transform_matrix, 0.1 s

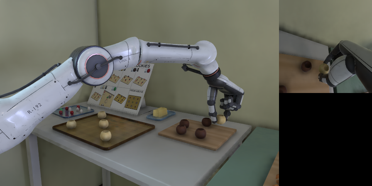R 833 -339 66, 0 0 -100, 87 -49 0, 20, tips 22 36 177, 21 94 178, 9 62 96, -14 58 85, -30 58 77. Base. Camera -85 -568 343, 81 56 -19, 57 -82 -1
matrix: 0.485 0.874 -0.002 0.833 0.874 -0.485 -0.002 -0.339 -0.003 0.000 -1.000 0.066; gripper: 0.020; thumb: 0.022 0.036 0.177; index: 0.021 0.094 0.178; middle: 0.009 0.062 0.096; ring: -0.014 0.058 0.085; little: -0.030 0.058 0.077
base: 0.000 0.000 0.000

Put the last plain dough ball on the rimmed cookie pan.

matrix: 0.465 0.885 -0.003 0.816 0.885 -0.465 -0.001 -0.303 -0.002 -0.002 -1.000 0.086; gripper: 0.005; thumb: 0.022 0.048 0.174; index: 0.023 0.083 0.175; middle: 0.009 0.062 0.091; ring: -0.014 0.059 0.081; little: -0.030 0.059 0.074
